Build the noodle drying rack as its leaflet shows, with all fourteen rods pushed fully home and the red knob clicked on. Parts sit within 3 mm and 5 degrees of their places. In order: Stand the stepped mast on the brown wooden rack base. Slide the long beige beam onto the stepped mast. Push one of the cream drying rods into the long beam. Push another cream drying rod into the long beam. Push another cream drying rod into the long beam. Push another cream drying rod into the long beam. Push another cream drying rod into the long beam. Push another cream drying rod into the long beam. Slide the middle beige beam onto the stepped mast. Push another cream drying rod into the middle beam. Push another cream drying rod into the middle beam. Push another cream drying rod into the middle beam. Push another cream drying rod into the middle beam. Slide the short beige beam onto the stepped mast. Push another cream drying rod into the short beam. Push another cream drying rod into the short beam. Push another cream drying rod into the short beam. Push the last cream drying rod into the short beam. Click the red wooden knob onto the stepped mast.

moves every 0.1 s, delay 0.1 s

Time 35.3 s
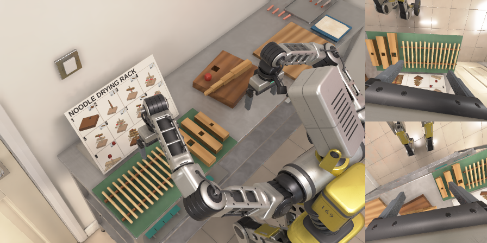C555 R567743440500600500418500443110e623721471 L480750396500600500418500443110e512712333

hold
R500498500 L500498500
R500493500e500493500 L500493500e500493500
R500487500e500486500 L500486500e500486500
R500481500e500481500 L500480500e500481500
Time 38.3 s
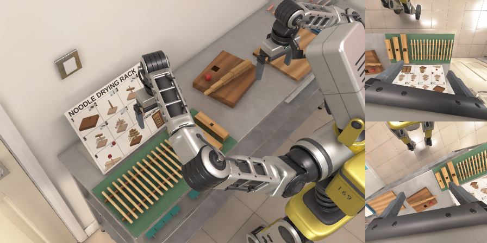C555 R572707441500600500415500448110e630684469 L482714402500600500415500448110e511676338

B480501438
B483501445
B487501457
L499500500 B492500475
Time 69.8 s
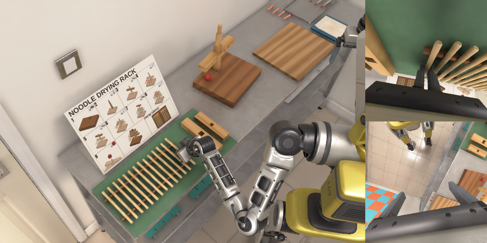C555 R634707449500600500401500517110e696684431 L495807428459582540430500428009e554779345

L524473532506498495500
L530476541507497494500
L532479544508497494500
L533481543508497494500
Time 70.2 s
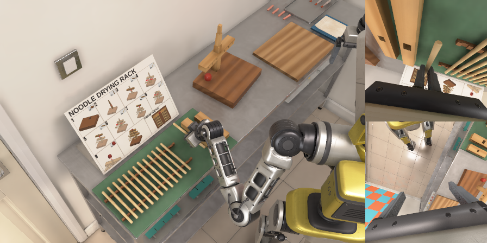C555 R634707449500600500401500517110e696684431 L506796442464581546433512427009e550783354

L533481542508497493500
L533482542508497493500
L533483542508497494500
L533484542507497494500
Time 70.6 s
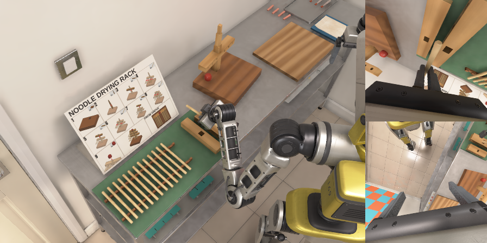C555 R634707449500600500401500517110e696684431 L520788460469578554439527426009e549789372

L532485543507498494500
L532488544506498495500e506501542
L532490544505498496500
L532493544504499497500
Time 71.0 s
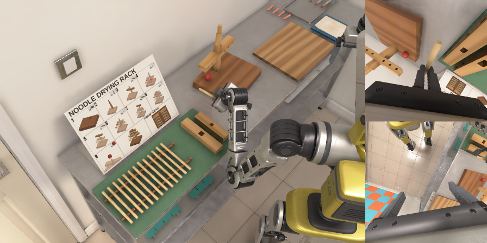C555 R634707449500600500401500517110e696684431 L534782478472576559444538426009e551790391

L532495545504499497500
L533497546504499497500
L533498546
L533499546502500499500
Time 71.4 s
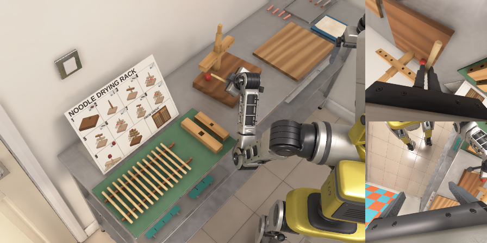C555 R634707449500600500401500517110e696684431 L548780498474574563447544427009e558789408

L532500546502500499500
L531501546502500498500
L531500545502500498500
L531500545502500498500e518482529
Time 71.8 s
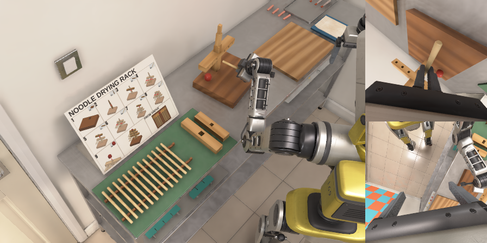C555 R634707449500600500401500517110e696684431 L561780518475573564448546428009e567784423

L531501546503500499500e518480529
L531502545503499499500e519477528
L528502543502500498500
L513500534
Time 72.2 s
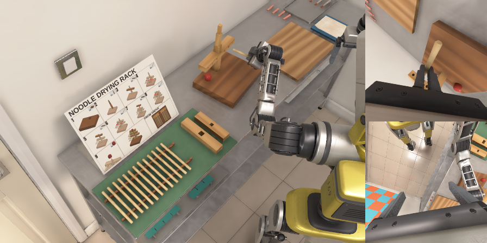C555 R634707449500600500401500517110e696684431 L576780539476571566450549429009e577772439

L499500524
L493501513
L495501505
hold
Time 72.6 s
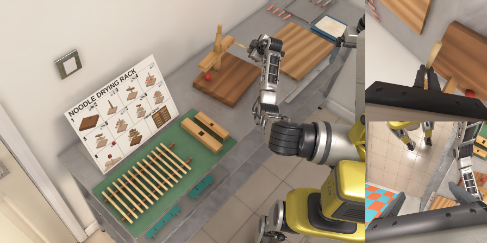C555 R634707449500600500401500517110e696684431 L575780546477571566450550429009e577767443

hold
hold
L499501500500499500500
L497501501
L496501502
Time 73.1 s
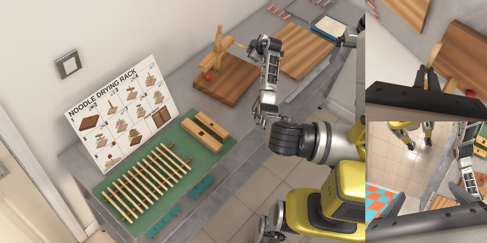C555 R634707449500600500401500517110e696684431 L575781546476571566451550429009e577767443

L496500503
L496500503501499500500
L496499503
L496500503
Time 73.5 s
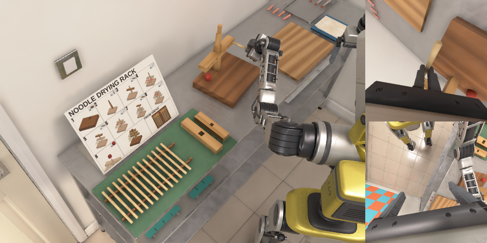C555 R634707449500600500401500517110e696684431 L573781547476570567451550429009e577766443

L496500503
L495500503
L495500503
L495499504
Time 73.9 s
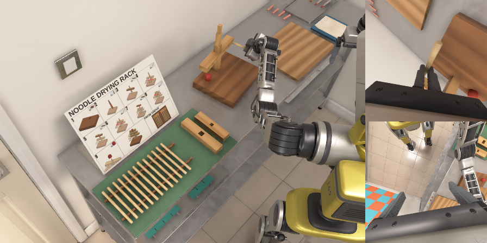C555 R634707449500600500401500517110e696684431 L571781549476570567451550429009e576765444

L496499504500499500500
L496499503
L496500503
L495500503
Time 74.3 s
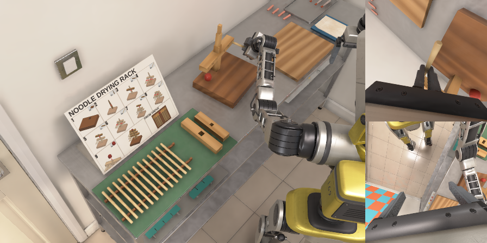C555 R634707449500600500401500517110e696684431 L569781550475571566452550428009e576764445

L496500503
L497500502
L498500502
hold
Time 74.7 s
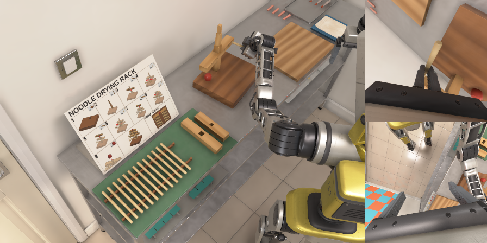C555 R634707449500600500401500517110e696684431 L568781551475571566452550428009e575763446

L499500500501500501500
L500500500
L501500499
L501500499500500501500
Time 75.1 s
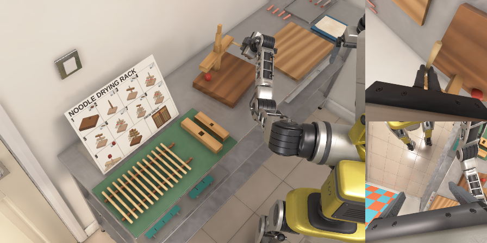C555 R634707449500600500401500517110e696684431 L568781551475570567452551428009e575764446

hold
hold
hold
L500500500500500500515
L500500500500500500510
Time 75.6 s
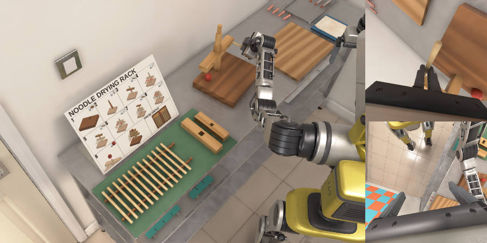C555 R634707449500600500401500517110e696684431 L568781551474570567451550428009e575764446

hold
hold
L498495497
L494486492
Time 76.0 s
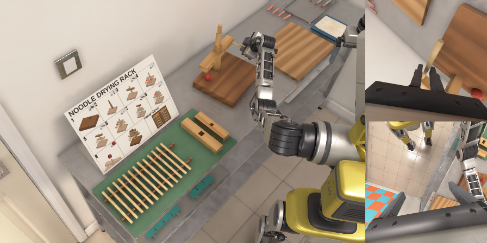C555 R634707449500600500401500517110e696684431 L568781551474570567451550428019e575764446

L487485480499501501500
L479493466497501502500
L473502457496501503500
L471508453495502503500
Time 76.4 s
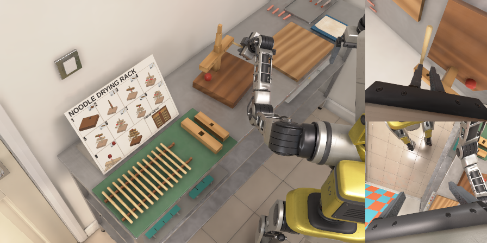C555 R634707449500600500401500517110e696684431 L563776542474571566450548428019e572769442

L470510451495502504500e475525468
L471511451495502504500
L471510451495502504503
L471509451495502504500
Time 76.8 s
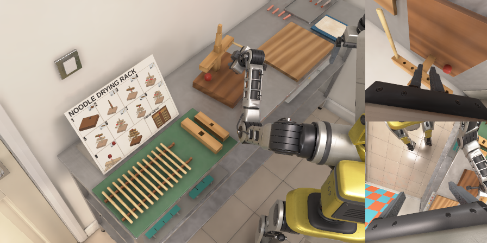C555 R634707449500600500401500517110e696684431 L551780522472573562445541427019e562779428

L470509451495501504495
L469509451494501503500
L469509451494502503500
L469508451495502504500e478506459
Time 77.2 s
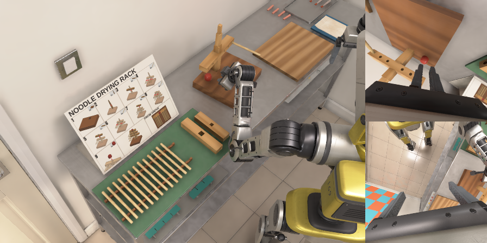C555 R634707449500600500401500517110e696684431 L538783501470576558441533426017e553786413

L470509451495502504500
L470509452495501504500
L470510452495501503500
L470509452494502503500
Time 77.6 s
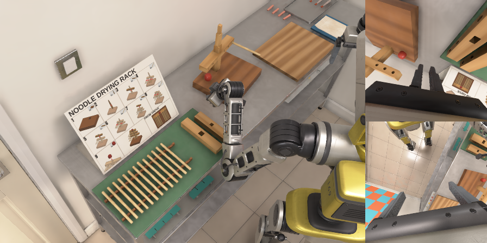C555 R634707449500600500401500517110e696684431 L525787481467578554438525426017e546788394

L470509452494502504500
L471508452495501504500
L471507451495501504500
L471507452495502503500
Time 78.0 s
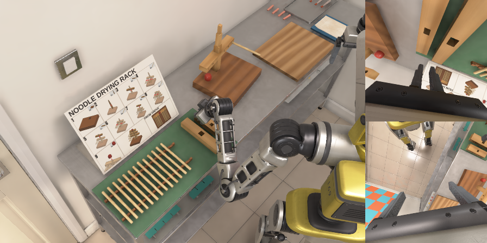C555 R634707449500600500401500517110e696684431 L513790460464580549434516426017e544787375

L471507452495502503500
L471507452495502504500e507486458
L471508453495501504500e508485460
L471511453496501504500
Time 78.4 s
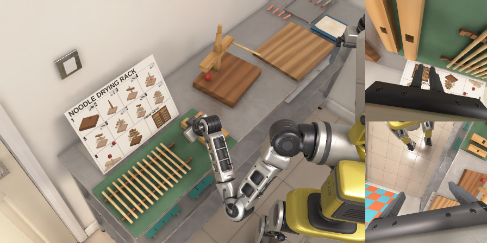C555 R634707449500600500401500517110e696684431 L499793437461581543431506428017e547780352

L476515462496501503500
L486519476
L494516489499500501500
L498509497
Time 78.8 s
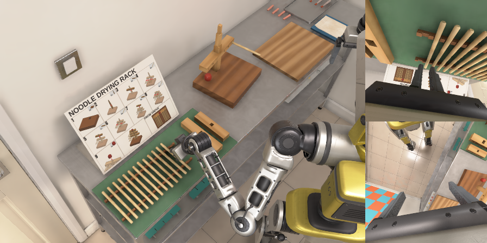C555 R634707449500600500401500517110e696684431 L490799424459582541430501428017e551777345

L500502500
hold
hold
L501510501
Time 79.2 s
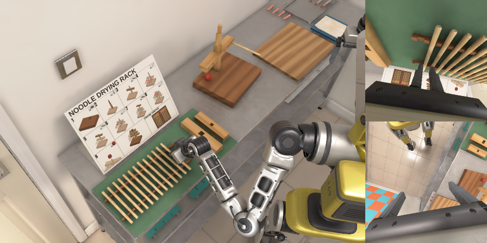C555 R634707449500600500401500517110e696684431 L490801423459582540430500428017e552777344

L502519502499501500500
L502522501
L501518499500500500500
L501511499
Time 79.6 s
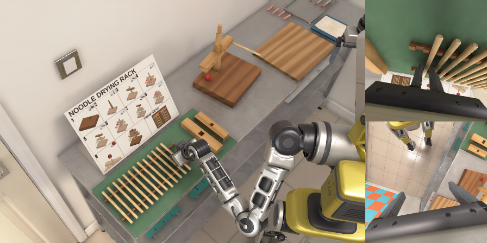C555 R634707449500600500401500517110e696684431 L491809423459582540430499429017e554779344

hold
hold
L500500500500500500483
hold
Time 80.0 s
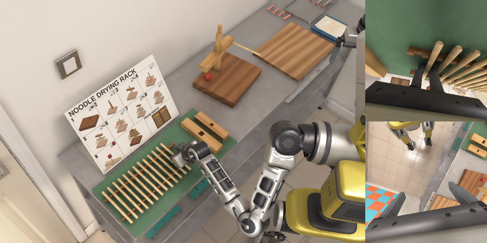C555 R634707449500600500401500517110e696684431 L491810423459582540430500429009e556779344

hold
hold
L500498500
L501489501
L504479505501500499500
